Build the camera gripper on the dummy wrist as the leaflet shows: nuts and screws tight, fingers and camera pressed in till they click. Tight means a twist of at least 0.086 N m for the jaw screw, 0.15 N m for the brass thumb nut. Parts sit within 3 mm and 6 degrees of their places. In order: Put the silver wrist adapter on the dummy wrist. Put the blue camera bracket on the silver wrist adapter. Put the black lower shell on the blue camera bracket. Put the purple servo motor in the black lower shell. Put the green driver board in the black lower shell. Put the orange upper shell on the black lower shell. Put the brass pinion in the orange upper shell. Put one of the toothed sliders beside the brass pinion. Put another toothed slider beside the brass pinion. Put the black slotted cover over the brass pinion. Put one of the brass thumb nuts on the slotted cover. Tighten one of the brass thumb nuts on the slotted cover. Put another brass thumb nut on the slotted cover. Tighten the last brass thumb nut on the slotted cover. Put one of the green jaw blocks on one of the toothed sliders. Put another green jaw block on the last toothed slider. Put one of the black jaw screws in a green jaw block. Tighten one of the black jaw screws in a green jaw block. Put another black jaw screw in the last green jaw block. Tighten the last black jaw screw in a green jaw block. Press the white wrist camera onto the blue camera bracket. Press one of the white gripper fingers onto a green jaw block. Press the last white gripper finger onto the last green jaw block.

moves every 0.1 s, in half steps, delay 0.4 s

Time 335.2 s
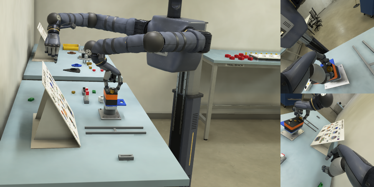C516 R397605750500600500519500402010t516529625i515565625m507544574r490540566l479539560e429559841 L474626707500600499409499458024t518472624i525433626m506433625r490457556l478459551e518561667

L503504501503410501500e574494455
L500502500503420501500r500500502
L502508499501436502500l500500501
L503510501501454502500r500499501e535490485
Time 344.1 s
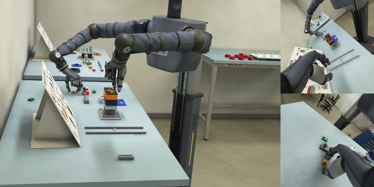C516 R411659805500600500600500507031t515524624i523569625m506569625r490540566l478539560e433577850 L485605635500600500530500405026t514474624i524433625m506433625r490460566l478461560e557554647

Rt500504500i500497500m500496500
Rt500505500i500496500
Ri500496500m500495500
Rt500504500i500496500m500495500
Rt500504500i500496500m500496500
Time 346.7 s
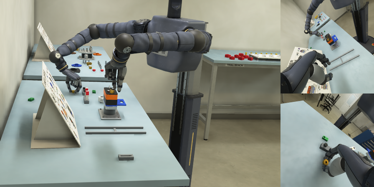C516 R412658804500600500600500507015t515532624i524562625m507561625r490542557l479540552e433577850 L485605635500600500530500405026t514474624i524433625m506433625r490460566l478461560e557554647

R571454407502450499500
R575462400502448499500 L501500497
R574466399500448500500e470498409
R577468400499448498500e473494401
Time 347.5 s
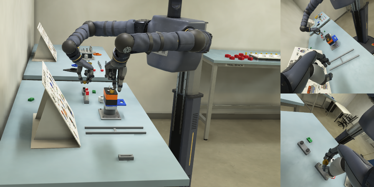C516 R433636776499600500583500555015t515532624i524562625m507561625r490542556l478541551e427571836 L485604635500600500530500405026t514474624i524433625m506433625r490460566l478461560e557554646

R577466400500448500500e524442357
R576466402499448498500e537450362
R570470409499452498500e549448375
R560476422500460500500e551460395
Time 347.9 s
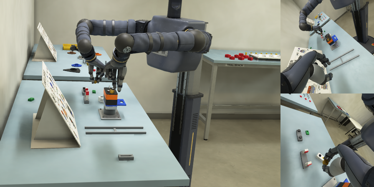C516 R450629755500600500555500584015t515532624i524562625m507561625r490542556l478541551e425567810 L485605635500600500530500405026t514474624i524433625m506433625r490460566l478461560e557554647

R538494451500474500500e535490435
R517508478498488501500e516504471
R503512497497496499500
hold
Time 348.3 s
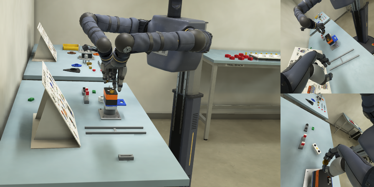C516 R466623735500600501521499598015t515532624i524562625m507561625r490542556l478541551e433555780 L485605635500600500530500405026t514474624i524433625m506433625r490460566l478461560e557553646

hold
hold
hold
hold
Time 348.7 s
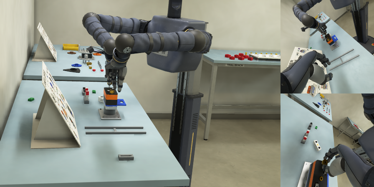C516 R470624731500600500512500599014t515532624i524563625m507560625r490542556l478541551e438554771 L485605635500600500530500405026t514474624i524433625m506433625r490460566l478461560e557554647

hold
hold
hold
hold
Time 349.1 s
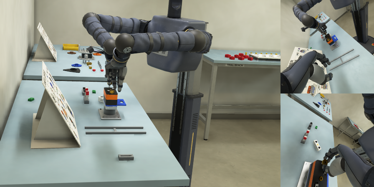C516 R470624731500600500512500599014t515532624i524563625m507560625r490542556l478541551e438554772 L485605635500600500530500405026t514474624i524433625m506433625r490460566l478461560e557554647

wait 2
R503500501
R503502503500502500500
R503504503
R501504502
R500506500
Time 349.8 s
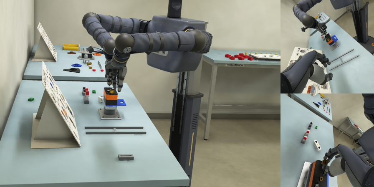C516 R470624731500600500512500599014t515532624i524563625m507560625r490542556l478541551e438554772 L485605635500600500530500405026t514474624i524433625m506433625r490460566l478461560e557554647

R500506500
R500506500
R500504500
hold
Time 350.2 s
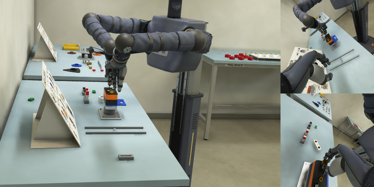C516 R470624731500600500513500599014t515532624i524563625m507560625r490542556l478541551e437555772 L485605635500600500530500405026t514474624i524433625m506433625r490460566l478461560e557554647

hold
R500500500
hold
hold
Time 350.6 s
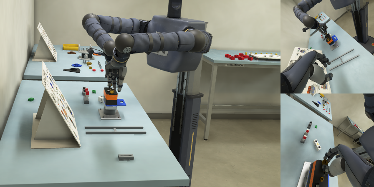C516 R470626731500600500513500599014t515532624i524563625m507560625r490542556l478541551e437556772 L485605635500600500530500405026t514474624i524433625m506433625r490460566l478461560e557554647

R501502502
R503506501
R501506502
R503506501
R502504499500508500500
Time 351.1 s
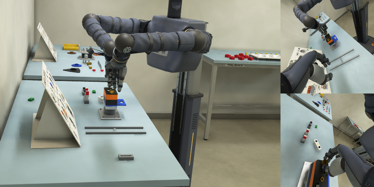C516 R470626731500600500513500599014t515532624i524563625m507560625r490542556l478541551e437556772 L485605635500600500530500405026t514474624i524433625m506433625r490460566l478461560e557554647

R502504499500520500500
R500504500500540500500e491502515
R500504500500560500500
R500504500500584500500
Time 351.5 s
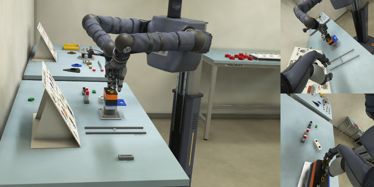C516 R470627731500600500514500599014t515532624i524562625m507559625r490542556l478541551e437556772 L485605635500600500530500405026t514474624i524433625m506433625r490460566l478461560e557554647

R497504499499602498500e468512564
R496504502499610498500t503511498i499493498m499498499r500501500l500501500
R496502502500612500500e468498592
R497502503500612500500
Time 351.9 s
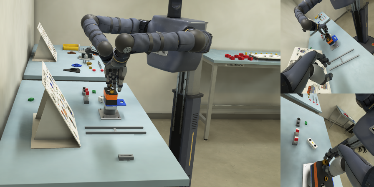C516 R470627731499600500546500589014t515532624i524562625m507559625r490542556l478541551e435557775 L485605635500600500530500405026t514474624i524433625m506433625r490460566l478461560e557554646

R497502503498612501500e478486605
R496504506497614499500e487476597
R496504506499612498500
R498502505499602498500
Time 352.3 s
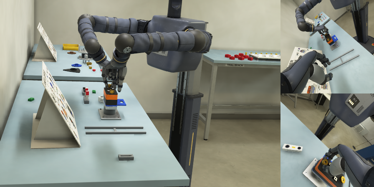C516 R469627730499600500596500529013t514532624i524562625m506559624r490543556l478542551e429558790 L485605635500600500530500405026t514474624i524433625m506433625r490460566l478461560e557554646

R500504504498592501500t505509497i498491497e510438544
R501502506498574501500e514436522
R501502506499560498500 L500500500
R500504504499550498500e517446493
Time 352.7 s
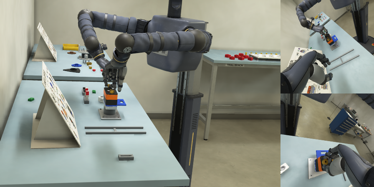C516 R469627731499600500587501450013t514533624i524563625m506559624r490543556l478542551e425553809 L485604635500600500530500405026t514474624i524433625m506433625r490460566l478461560e557554646

R502502506500544500500e508474499
R504502505500542500500e493524518
R505504507502550499500e481574532
R503504507500568500500e481590526
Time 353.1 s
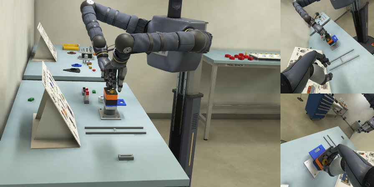C516 R468627731499600500551500414013t514533624i524563625m506559624r490543556l478542551e428541815 L485605635500600500530500405026t514474624i524433625m506433625r490460566l478461560e557554646

R503502507500584500500t506510497
R504502505498596501500
R504502505498600501500t505508498
R505502502498596501500e501528406
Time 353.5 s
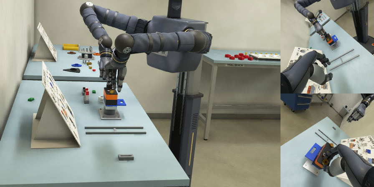C516 R469627732499600501518501402013t514533624i524563625m505559624r490543556l478542551e427544818 L485605635500600500530500405026t514474624i524433625m506433625r490460566l478461560e557554646

R505502502500586500500
R505502502501570502500e513502409
R505502502501552502500
R505500502503532501500
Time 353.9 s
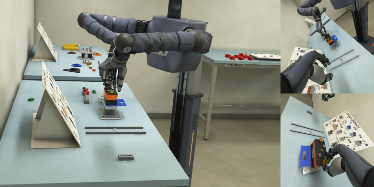C516 R469627732500600500452500412013t516533624i524564625m506559624r490543556l478542551e425557812 L485604635500600500530500405026t514474624i524433625m506433625r490460566l478461560e557554647

R503502501502518499500
R503502501500508500500
hold
hold
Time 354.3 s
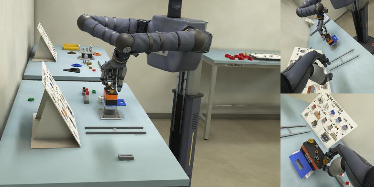C516 R469627732499600500418499443013t516533624i524564625m506559624r490543556l478542551e427559795 L485605635500600500530500405026t514474624i524433625m506433625r490460566l478461560e557554646

Rt502507498i498492498m501499500
Rt501503499i499497499m500499500
Rt500499500i500501500m500501500
Rt500498500i500502500m499502500
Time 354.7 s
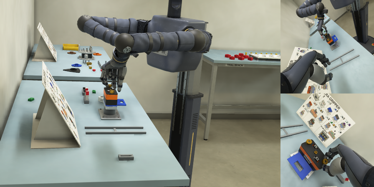C516 R469627732499600500415499448013t516533624i524564625m506559624r490543556l478542551e428560792 L485605635500600500530500405026t514474624i524433625m506433625r490460566l478461560e557554646

R503498497502496499500t500497500i500503500m500503500
R504492494499488498500t500497500m500503500
R502488495499468498500
R499488498500448500500i500499500e487472560
R498490501500422500500e487470591
R501492502500404500500e488474610
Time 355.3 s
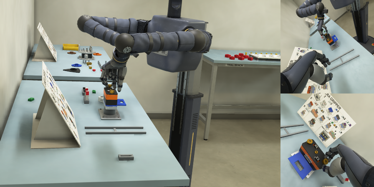C516 R470627732499600501416500446019t515531624i524567626m505562625r490543556l478542551e428560792 L485605635500600500530500405026t514474624i524433625m506433625r490460566l478461560e557554646

R499494503499400498500t500499500m500502500r500498502l501498502e497478604
R497498503499404498500r500498504l501498503
R498500501499414498500t500498500m500503500r500499504l500499503
R499498498499426498500r500499503l500499503
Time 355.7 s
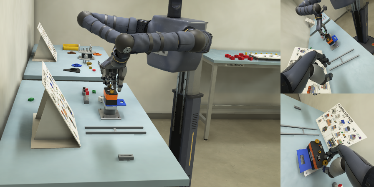C516 R470625731500600501449501414021t515529624i524567626m506563625r490543556l478542551e426555803 L485605635500600500530500405026t514474624i524433625m506433625r490460566l478461560e557554646

R499498498499436498500m501501501r500500502e510456498
R497498499499442498500r500500502
R497500497500446500500r500500502l501500502
R497500499500444500500r500500502
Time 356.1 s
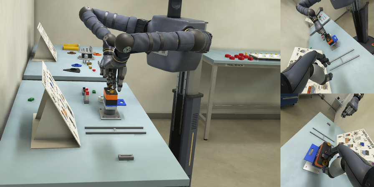C516 R470624732499600501513501401023t515528624i524567625m506566625r490541560l478540554e426550819 L485604635500600500530500405026t514474624i524433625m506433625r490460566l478461560e557554646

R500500500500434500500r500500502e486570497
R501500502499420498500r500500502l500500502
R500502500499408498500r500500502
R501500497500396500500l500500502e498538429
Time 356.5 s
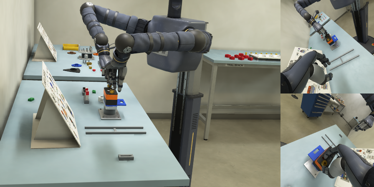C516 R469624731499600501553501415024t515527624i524567625m506567626r490541562l478539557e427544818 L485605635500600500530500405026t514474624i524433625m506433625r490460566l478461560e557554646

R501500497500392500500r500500501
R501500497500390500500r500499501e512514406
R502502499502390499500
R500500500501392502500e525502400
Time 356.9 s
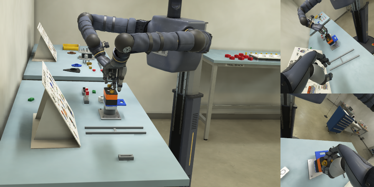C516 R469624732500600500592500460024t515527624i524567625m507566626r490541565l478539559e425558814 L485604635500600500530500405026t514474624i524433625m506433625r490460566l478461560e557554647

R500500500501398502500e529484411
R500504500501408502500e529480425
R500508500502424504500
R499508498499440503500
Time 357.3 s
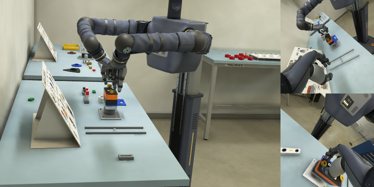C516 R470624731501600500592499539024t515527624i524567625m507566626r490540566l478539560e427563794 L485605635500600500530500405026t514474624i524433625m506433625r490460566l478461560e557555647

R499514503501460502500
R498508501501476502500e510494483
R498504501501488502500
hold
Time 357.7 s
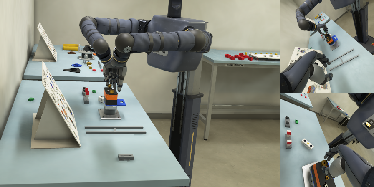C516 R470625731500600500552500586024t515527624i524567625m507566626r490540566l478539560e433560779 L485604635500600500530500405026t514474624i524433625m506433625r490460566l478461560e557553646

hold
hold
R500502500t500501501i500497500m500497500
Rt500503501i500495500m500494500
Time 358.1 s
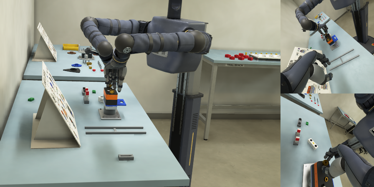C516 R469627731500600501537499593024t515527624i524567625m507566626r490540566l478539560e435560775 L485605635500600500530500405026t514474624i524433625m506433625r490460566l478461560e557555647

Ri500494500
R501500502500504500500t500505500i500494500m500494500
R501500502500524500500t500506500i500499500m500499500
R498500501500550500500t500505499i499497499m500497499
R498502501498580501500t501511496i499495498m499495497r500501498l501500498e476504551
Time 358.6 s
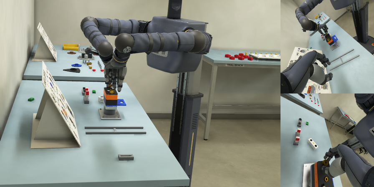C516 R469627731500600501537500593021t515528625i524564626m507564626r490540566l478539560e435560775 L485605635500600500530500405026t514474624i524433625m506433625r490460566l478461560e557554647

R499502503498604501500t503517494i498491497m499491496r500500497
R499500503498616501500t503518494i498491497l501500497e468502592
R499500503499618498500i498490497r500500497e472498601
R500500504499616498500r500500497l500500498e479490603
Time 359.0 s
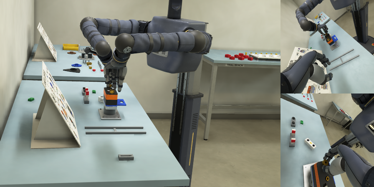C516 R470627731499600501553500585016t514530625i524562626m507561626r490540566l478539560e433561778 L485605635500600500530500405026t514474624i524433625m506433625r490460566l478461560e557554647

R500500504498616501500t504518495r500500497l500500498
R500500504498612501500i499491497r500500497l500500498e494468594
R502500504497604499500
R502500504497590499500t505517494r500501497l500501498e508446549
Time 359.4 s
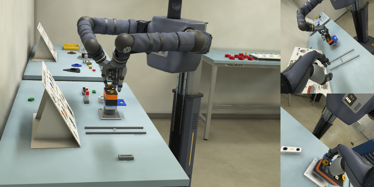C516 R469627731499600501598501520014t514532624i523561625m506560625r490540563l479539557e427561795 L485605635500600500530500405026t514474624i524433625m506433625r490460566l478461560e557554647

R502500504500578500500
R502500504500566500500e520414496
R504500505500554500500m500491496r500501498l500501498e518432490
R504500505500550500500e504484505
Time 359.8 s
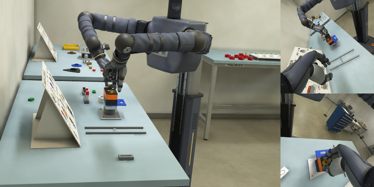C516 R469627731499600501582501443013t513532624i524560626m506560625r490540560l479540554e425555814 L485605635500600500530500405026t514474624i524433625m506433625r490460566l478461560e557555647

R504500505500554500500e492530517
R504500505500560500500t506517495r499502499l500501499e491540508
R506500504501572502500
R505500502499584503500
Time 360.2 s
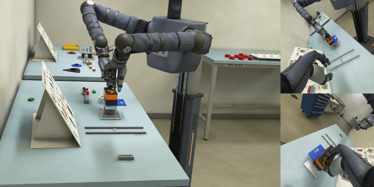C516 R469627731500600501544501410013t514532624i524561626m506560625r490541557l478541552e428541816 L485605635500600500530500405026t514474624i524433625m506433625r490460566l478461560e557554647

R505500502499598503500i497489496e495538433
R507500501500610500500
R506500499500608500500e511522382
R506500499499598503500
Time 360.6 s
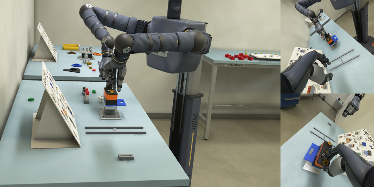C516 R469627731500600501501501400013t515532624i525561626m506560625r490543556l478542551e426548817 L485605635500600500530500405026t514474624i524433625m506433625r490460566l478461560e557555647

R506498499502578504500
R506498499501560502500e520514430
R504500500501542502500
R504498500501526502500e511490469
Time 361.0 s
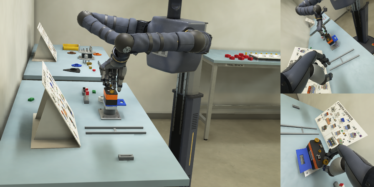C516 R469627732501600500432501427013t516532624i523562626m506560625r490543556l478542551e426555800 L485605635500600500530500405026t514474624i524433625m506433625r490460566l478461560e557554647

hold
hold
R504498498500500500500t502517495m500492497
hold
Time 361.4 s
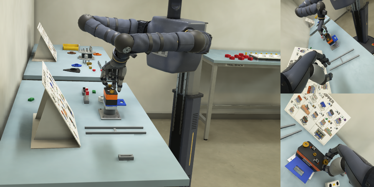C516 R469627732500600500406500466013t516532624i523562626m506560625r490543556l478542551e430558786 L485605635500600500530500405026t514474624i524433625m506433625r490460566l478461560e557554647

Rt502513496i499491497m500494497
Rt501505499i500496499m500498499
Rt500499500i500501500m500501500
Rt500498500i499502500m500502500
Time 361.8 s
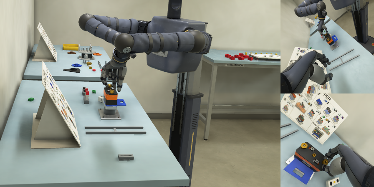C516 R469627732500600500404500471014t516532624i523562626m506560625r490543556l478542551e431557784 L485605635500600500530500405026t514474624i524433625m506433625r490460566l478461560e557554647

R504500498500498500500t500497500i499503500m500503500
R504498498500494500500t501496500i500504500m500503500
R502496499500486500500t500497500m500505500r500499502l500499501
R500492500500468500500m500504499r500498506l501497503
R499490503500448500500t499499500i500500499r500499505l501498506
R499490503500422500500m500500499r500499503l501499504e478472586
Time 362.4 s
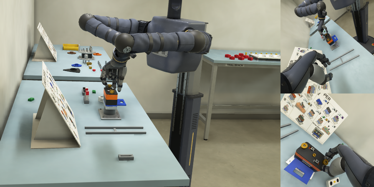C516 R470627732500600500404500471019t516530625i523565626m506563626r490543556l478542551e431557784 L485605635500600500530500405026t514474624i524433625m506433625r490460566l478461560e557554647

R499492503502400499500i500499500m500499500r500498504l500500502e480470611
R499494503500388500500l500500502e487476623
R499498503499388498500
R498498501499396498500r500500502
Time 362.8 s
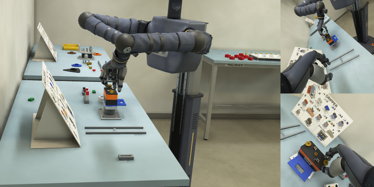C516 R470626731500600500414500450025t516527625i524567626m506568625r490541560l478540554e429555790 L485605635500600500530500405026t514474624i524433625m506433625r490460566l478461560e557554647

R500500500499408498500l500500502e512450543
R499498498499426498500
R498498496499442498500r500501501e512456497
R497498497499450498500l501500501e503486497
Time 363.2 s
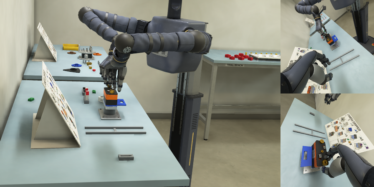C516 R470625732499600502473501404025t515527625i524567626m506567625r490539564l478540557e426549813 L485604635500600500530500405026t514474624i524433625m506433625r490460566l478461560e557554647

R496500500499450498500e492526506
R498500501500446500500l501499501e483558512
R501500502500434500500e481584506
R500500500500420500500
